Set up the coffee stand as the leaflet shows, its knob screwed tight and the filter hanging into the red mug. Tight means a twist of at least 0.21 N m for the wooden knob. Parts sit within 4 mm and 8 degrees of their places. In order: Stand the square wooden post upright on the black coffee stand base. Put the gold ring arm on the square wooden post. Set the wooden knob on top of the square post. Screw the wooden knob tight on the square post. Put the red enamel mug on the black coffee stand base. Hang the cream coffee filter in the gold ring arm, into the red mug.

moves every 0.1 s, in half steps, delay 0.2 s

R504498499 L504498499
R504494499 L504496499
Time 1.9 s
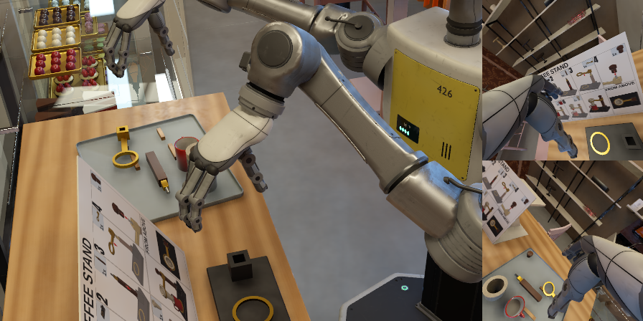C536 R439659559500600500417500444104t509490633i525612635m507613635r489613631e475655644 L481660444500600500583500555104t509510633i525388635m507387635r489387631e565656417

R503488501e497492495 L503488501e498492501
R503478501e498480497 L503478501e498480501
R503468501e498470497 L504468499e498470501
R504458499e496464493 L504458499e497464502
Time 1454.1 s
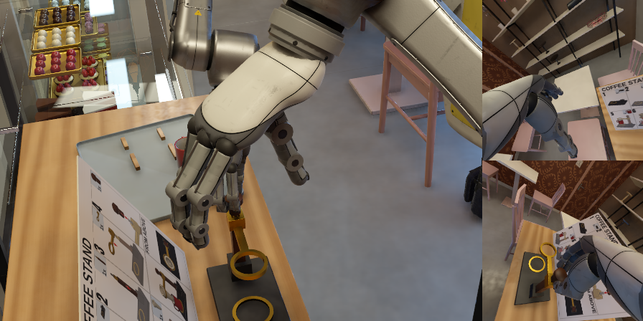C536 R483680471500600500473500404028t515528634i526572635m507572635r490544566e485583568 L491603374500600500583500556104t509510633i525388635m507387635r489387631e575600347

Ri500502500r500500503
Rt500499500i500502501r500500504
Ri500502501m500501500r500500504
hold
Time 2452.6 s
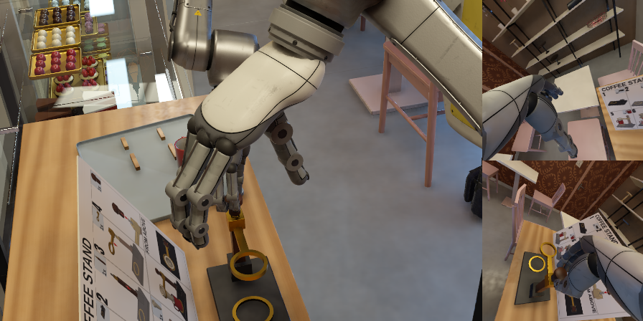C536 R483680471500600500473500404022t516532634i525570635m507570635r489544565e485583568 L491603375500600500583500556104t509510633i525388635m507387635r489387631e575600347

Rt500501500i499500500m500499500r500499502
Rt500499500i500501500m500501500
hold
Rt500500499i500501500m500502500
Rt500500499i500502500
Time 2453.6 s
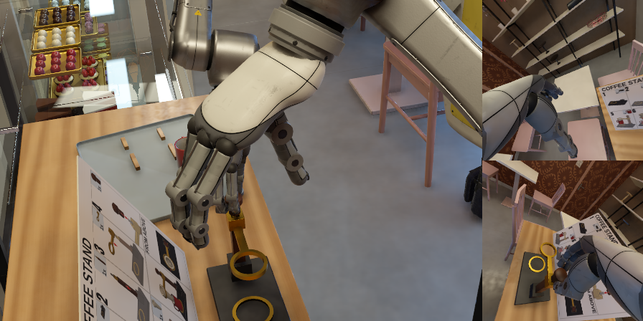C536 R483680471500600500473500404032t515527634i525575635m507575635r489543566e485583568 L491603374500600500583500556104t509510633i525388635m507387635r489387631e575600347

Rr500500504
Ri500501500r500500503
Rr500500502
Rt500502500i500498500m500497500
Rt500503500m500495500
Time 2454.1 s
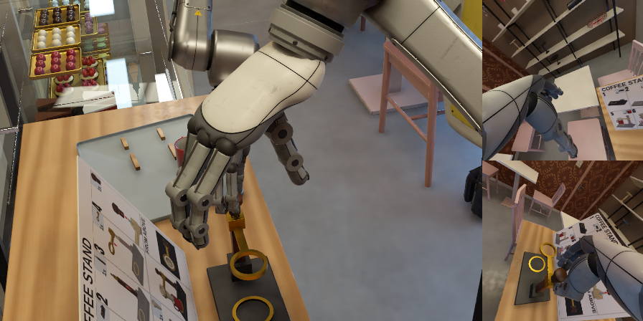C536 R483680471500600500473500404035t515526634i525576635m507576635r489543571e485583568 L491603374500600500583500556104t509510633i525388635m507387635r489387631e575600347

Ri500497500
Rt500503500i500497500m500495500
Rt500502501i500497501
Rt500502501i500497501
Rt500499500i500499500m500499500
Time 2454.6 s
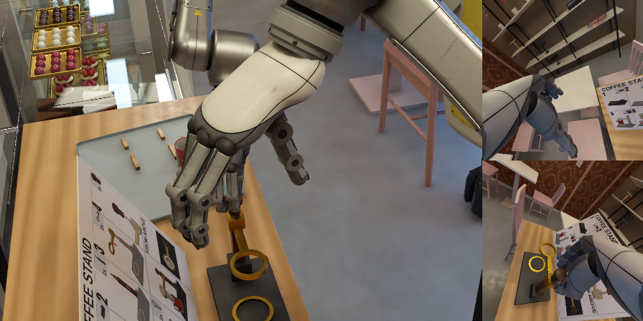C536 R483680471500600500473500404027t515529634i525572635m507571635r489543571e485583568 L491603374500600500583500556104t509510633i525388635m507387635r489387631e575600347

Rt500506498i500498499m500496499r500500499
Rt501510497i500497498m500495498r500500497
Rt501510498
Rt501511497i500496499m500494497r500500497
Rt500505499i500498500m500497499r500500499
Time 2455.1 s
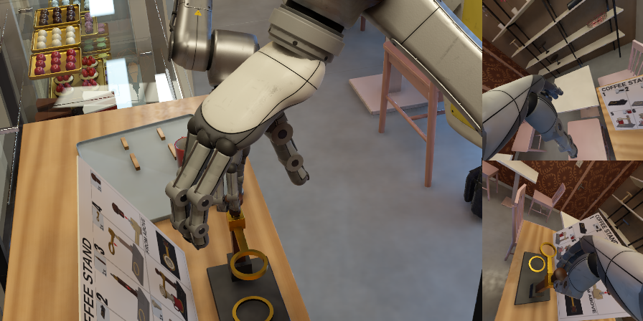C536 R483680471500600500473500404024t515530634i525570635m507570635r489543569e485583568 L491603374500600500583500556104t509510633i525388635m507387635r489387631e575600347

Rt500499500i500500501m500500501r500500502
Ri500501500m500501500
Rt500499500m500501500
Rt500499500i500502500m500501500
Rt500499500m500502500
Rt499496500i500503500m500504500
Rt500497500m500503500
Ri500503500m500504500
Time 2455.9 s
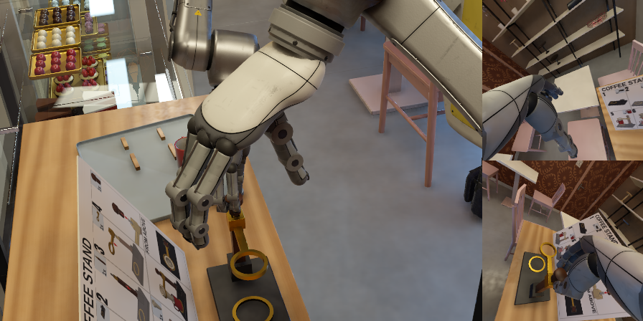C536 R483680471500600500473500404028t515528634i526572635m507572636r489543570e485583568 L491603374500600500583500556104t509510633i525388635m507387635r489387631e575600347

Rr500500501
Ri500502500
hold
hold
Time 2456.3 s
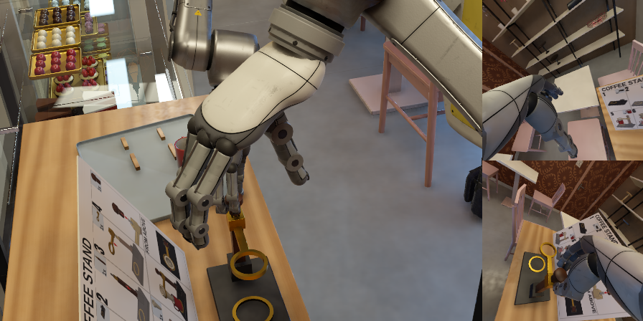C536 R483680471500600500473500404035t514525634i526576635m507577636r489543571e485583568 L491603374500600500583500556104t509510633i525388635m507387635r489387631e575600347

hold
Rt500503501i500498501m500496500
Rt501504501i500497501m500495500
Rt501504500i500496500m500495500
Rm500498500
Rt501507498i499496499m500497499
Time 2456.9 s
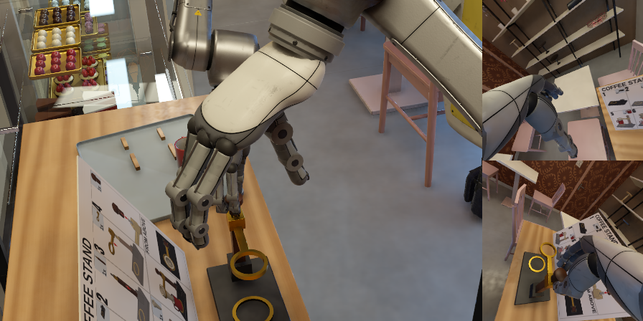C536 R483680471500600500473500404028t515528635i526573636m507572636r489543571e485583568 L491603374500600500583500556104t509510633i525388635m507387635r489387631e575600347

Rt501515496i499493498m499493497r500501497
Rt502523493i499489497m499489496r500500497
Rt502523493i499489497r500500497
Rt502522493r500500497
Rt502523493m500490496r500500497
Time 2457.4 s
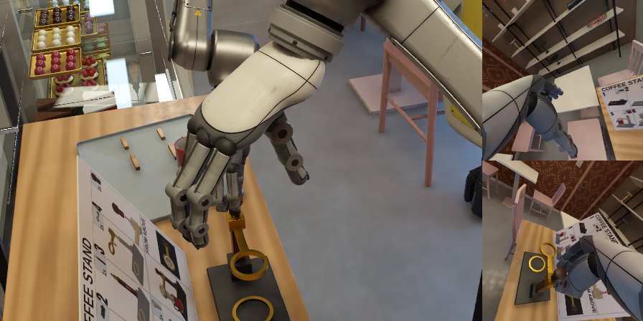C536 R483680471500600500473500404022t516532634i526569635m506570635r489544568e485583568 L491603375500600500583500556104t509510633i525388635m507387635r489387631e575600347

Rt502522493m500491496r500500497
Rt501520493i498491497r500501497
Rt501519494m500492497r500501497
Rt500510498i499496499m500496499r500500499
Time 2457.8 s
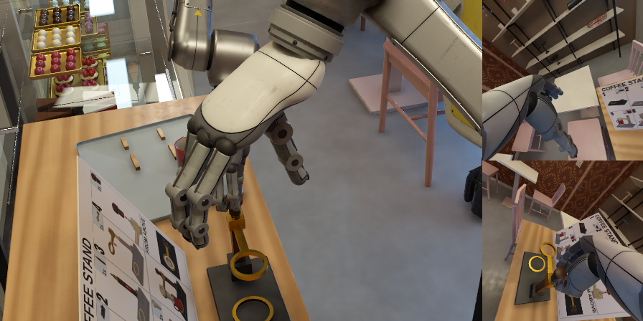C536 R483680471500600500473500404021t516532634i526569635m507570635r489544565e485583568 L491603375500600500583500556104t509510633i525388635m507387635r489387631e575600347

Rt500501500i501500500m500500501r500499502
Rt500499500m500501500
Ri500501500
Ri500501500m500501499
Rt500500499i500502500m500501500
Rt499496500i500505500m500505500
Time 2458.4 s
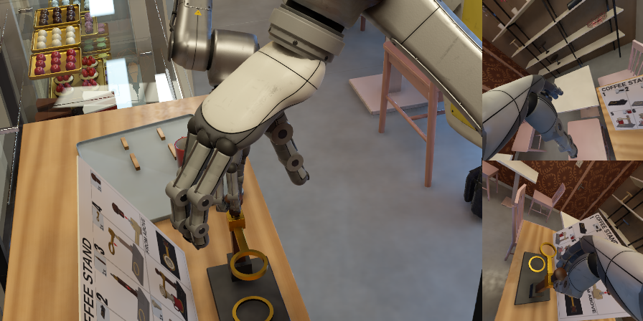C536 R483680471500600500473500404026t515529634i526571635m507571635r489544565e485583568 L491603374500600500583500556104t509510633i525388635m507387635r489387631e575600347

Rt499495500r500500503
Rm500504500r500500505
Rt500498500i500502500r500500505
hold
hold
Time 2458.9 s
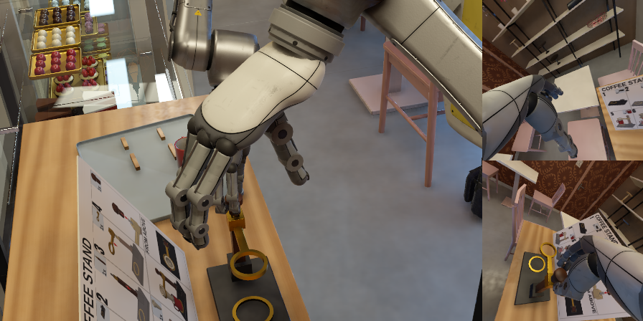C536 R483680471500600500473500404035t514525634i526576635m507576635r489543569e485583568 L491603374500600500583500556104t509510633i525388635m507387635r489387631e575600347

Rr500500501
hold
Rt501503500i500498500m500497500
Rt501504500i500496500m500495500
Rt501504500
Rt501503500i500496500m500495500
Rt500503500i500496500
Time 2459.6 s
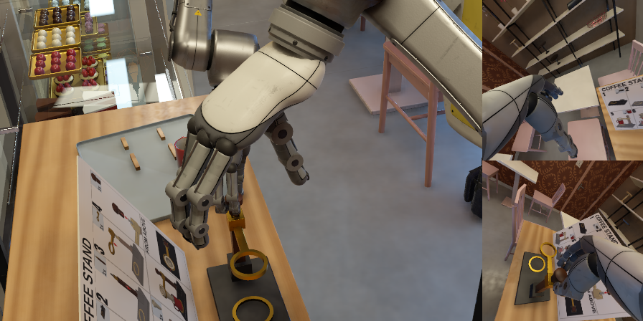C536 R483680471500600500473500404030t515528634i526574635m507573635r489543571e485583568 L491603374500600500583500556104t509510633i525388635m507387635r489387631e575600347

Rt500503500
Ri499500500
Rt501509498i499498499m500496498r500500497
Rt501515496i499495498m500493497
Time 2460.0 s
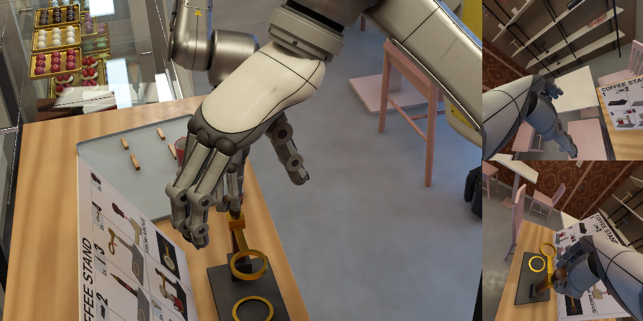C536 R483680471500600500473500404025t515529634i526570635m507570635r489543571e485583568 L491603375500600500583500556104t509510633i525388635m507387635r489387631e575600347

Rt501516495i499494498m500492497r500500497
Rt501517495i499493498m500491497r500500497
Rt500508498i499497499m500495498r500500499
Rt500499500i500501500m499500500r500500501
Rt500499500m500501500r500500502
Rt500499500i500501500m500501500
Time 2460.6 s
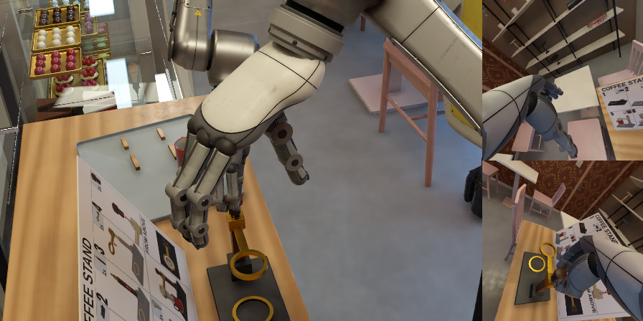C536 R483680471500600500473500404025t515530634i525570634m506570635r489543568e485583568 L491603374500600500583500556104t509510633i525388635m507387635r489387631e575600347

Rt500499500i500501500m500501500
Rt500499500i500502500m500502500
Rt499497500i500504500m500504500
Ri500502500
Ri500501500m500503500r500500501
Ri500501501m500502500r500500502
Rt500499500i500502501
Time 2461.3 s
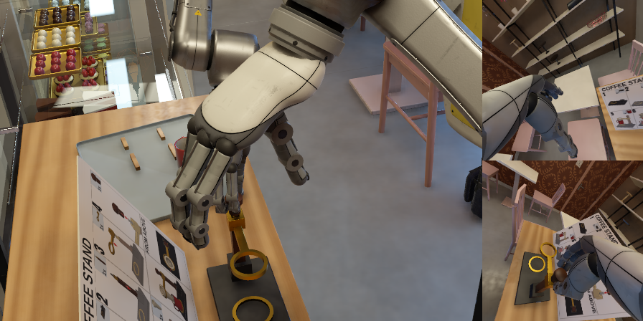C536 R483680471500600500473500404033t515526634i525574635m507576635r489544570e485583568 L491603374500600500583500556104t509510633i525388635m507387635r489387631e575600347

hold
Ri500501500r500500501
Ri500501500
Rt500503500i500496500m500497500
Rt501504500i500495500m500495500
Ri500495500
Rt501503500i500496500m500495500
Rt500503500
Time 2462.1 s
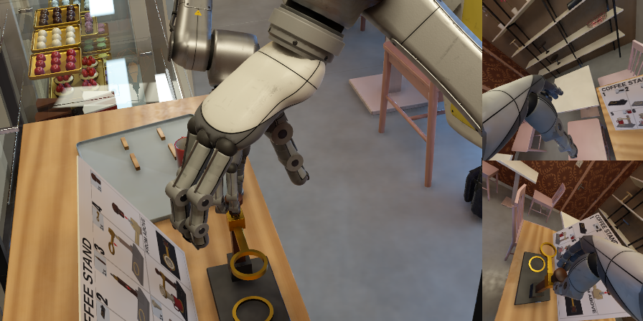C536 R483680471500600500473500404028t515528634i525572635m507573635r489544571e485583568 L491603374500600500583500556104t509510633i525388635m507387635r489387631e575600347

Rt500499500i500499500m500499500
Rt500508498i499496498m500497498r500500499
Rt501518495i499492497m500493497r500500497
Rt502523493i499489497m500490496
Rt502522493r500500497
Rt502522493i498488497m499489496r500500497
